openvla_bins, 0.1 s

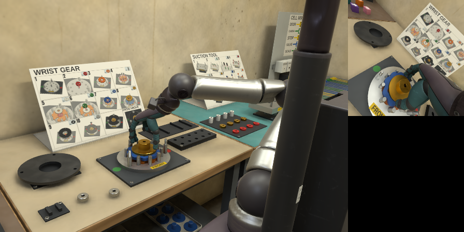R -96 86 974, -7 94 32, -84 -23 49, 71, tips 15 4 125, 24 90 126, 6 89 125, -10 41 61, -22 40 55. Base. Camera 1338, 5 -94 -34

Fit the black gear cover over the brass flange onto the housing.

128 128 128 128 128 128 185 128 129 128 128 128 128 128 128 128 128 128 128 128 128 130 128 128 128
